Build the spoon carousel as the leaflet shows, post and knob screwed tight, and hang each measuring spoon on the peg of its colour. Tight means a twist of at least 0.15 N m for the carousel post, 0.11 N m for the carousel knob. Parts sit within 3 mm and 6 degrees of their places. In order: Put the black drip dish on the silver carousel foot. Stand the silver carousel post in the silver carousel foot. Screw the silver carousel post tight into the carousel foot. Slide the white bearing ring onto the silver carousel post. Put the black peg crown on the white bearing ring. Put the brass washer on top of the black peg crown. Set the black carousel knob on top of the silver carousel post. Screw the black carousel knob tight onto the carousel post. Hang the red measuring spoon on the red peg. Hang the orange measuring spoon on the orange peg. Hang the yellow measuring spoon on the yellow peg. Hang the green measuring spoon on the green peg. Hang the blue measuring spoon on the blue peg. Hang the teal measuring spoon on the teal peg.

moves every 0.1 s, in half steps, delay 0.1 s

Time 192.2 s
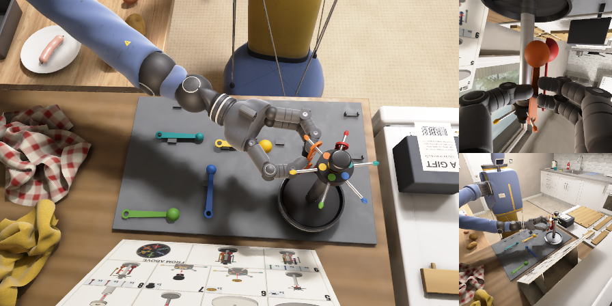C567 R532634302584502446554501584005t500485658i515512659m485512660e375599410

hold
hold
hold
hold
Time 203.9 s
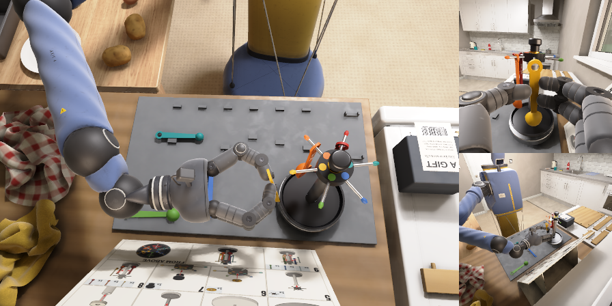C567 R514629289600500508508501400008t500483658i515514660m485513660e388626398

hold
hold
R504496502
R504494502
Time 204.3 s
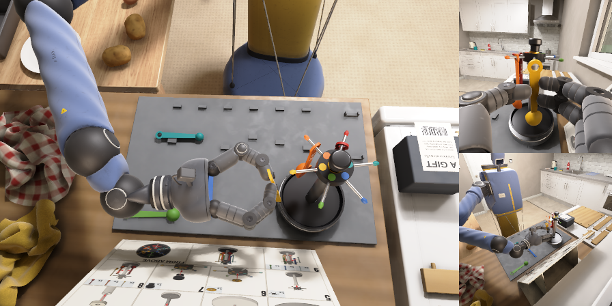C567 R514629289600500508508500400008t500483658i515514660m485513660e388627398

hold
hold
hold
R506496503499500510500e503480494
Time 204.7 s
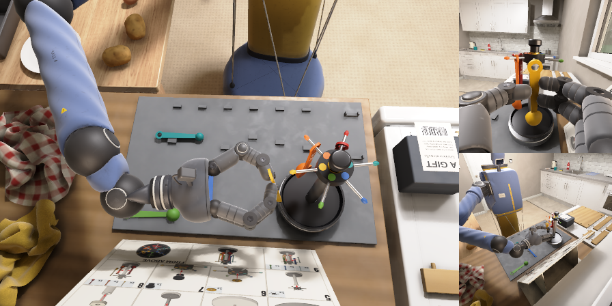C567 R515629289600500508508500400008t500483658i515514660m485513660e389627398

R508496503501502522500e503460492
R511494505503504526500
R513496507503506524500
R515496504500504518500
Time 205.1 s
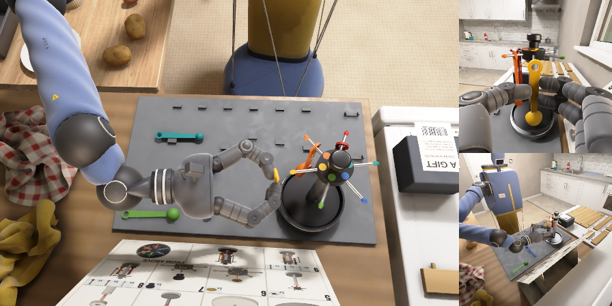C567 R516629290599516505505503400008t500483658i515514660m485513660e388618397

R519498504499502510500
R525498503
R529498505500500504500
R533498506
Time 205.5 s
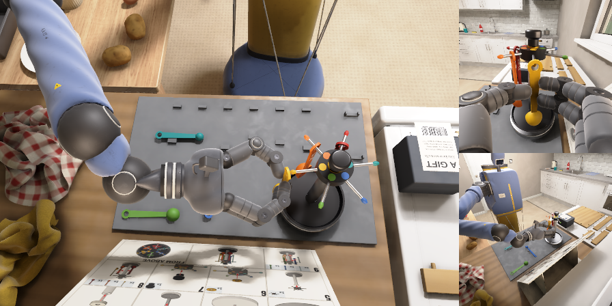C567 R520629290598520504504503400008t500483658i515514660m485513660e389615396

R535498506500502500500
R525498511500512500500
R514498519498522500500
R507496523498528500500e457536545
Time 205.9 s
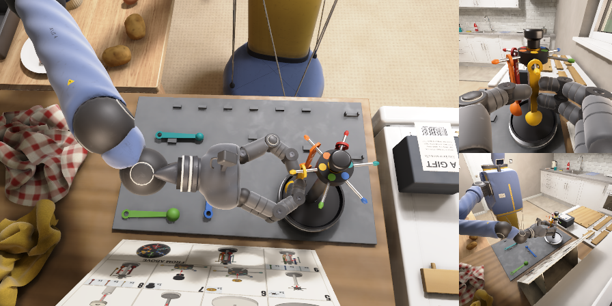C567 R526629291598521498498503400008t500483658i515514660m485513660e389618396

R505498524500530500500e459534545
R506498521500530500500e465534542
R508498521500528500500e470532538
R508500521500528500500e472526535
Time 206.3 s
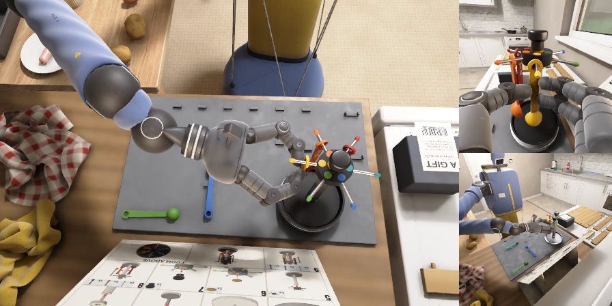C567 R527629295595522477476503403008t500483658i515514660m485513660e381624405

R508498521500528498500e475520531
R512498521500528498500i500496499m500496499e483524526
R514498519500528500500e494542519
R514498517498524500500i500495498m500496498e507560511
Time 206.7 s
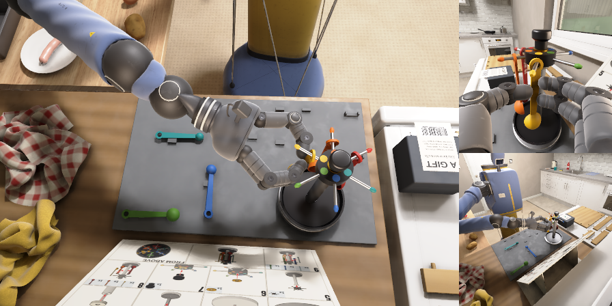C567 R529629299588521457456503410006t500485657i515513660m485513661e376629411

R512500513498518500500m500495497e511564509
R507498507500510500500e509542505
R504498504500504500500
hold
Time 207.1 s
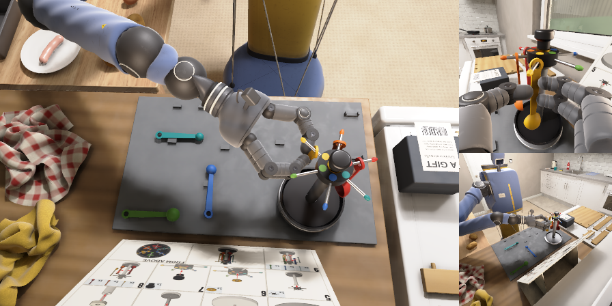C567 R530629301582521447446503416005t500485657i515513660m485513661e378640413

hold
hold
hold
R502498502
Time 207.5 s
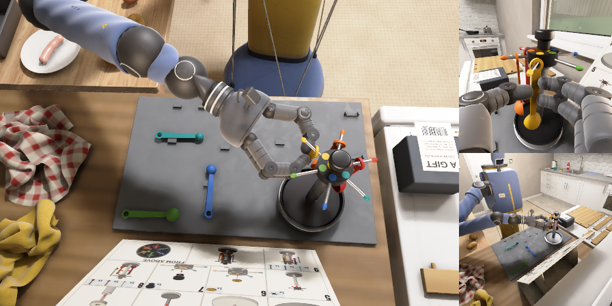C567 R530629301582521447446503416006t500485657i515513660m485513661e378640413

hold
hold
hold
hold
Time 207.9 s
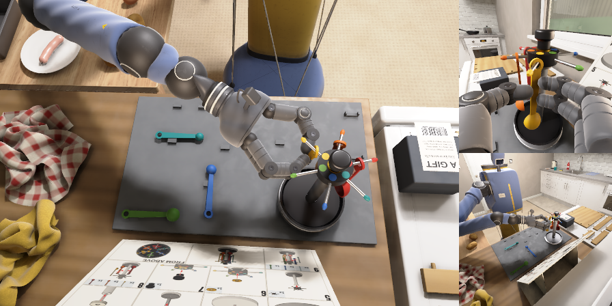C567 R530629301582521447446503416006t500485657i515513660m485513661e378640413

Rt500502500i500494497
hold
hold
hold
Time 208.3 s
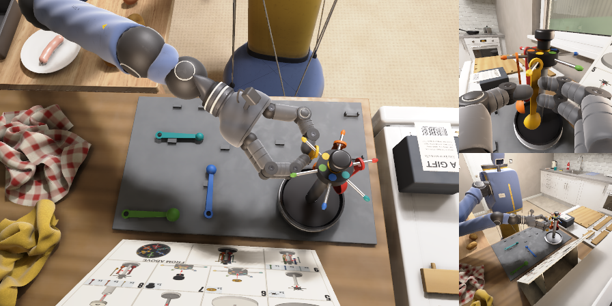C567 R530629301582521447446503416006t500484658i515513660m485513661e378640413

hold
hold
hold
hold
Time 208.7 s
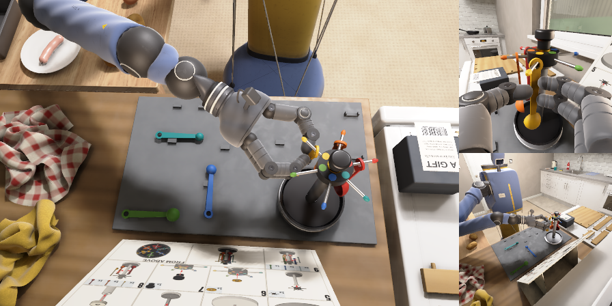C567 R530629301582521447446503416006t500484658i515513661m485512661e378640413

hold
hold
hold
hold
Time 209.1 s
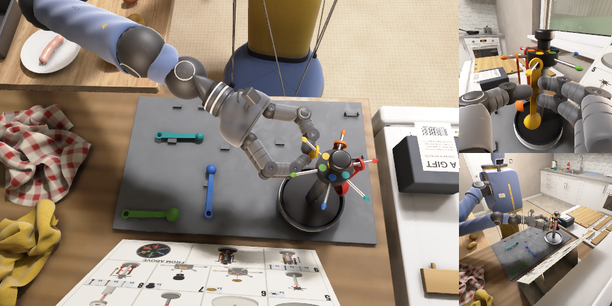C567 R530629301582521447446503416006t500484658i515513661m485512661e378640413

hold
hold
hold
hold
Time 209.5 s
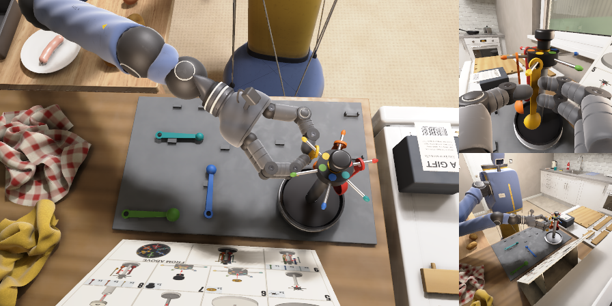C567 R530629301582521447446503416006t500484658i515513660m485512661e378640413

hold
hold
hold
hold
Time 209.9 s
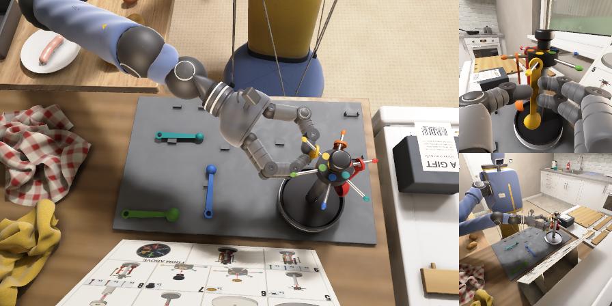C567 R530629301582521447446503416006t500484658i515513660m485512661e378640413

hold
Rt500502501i500494496m500494497
hold
hold
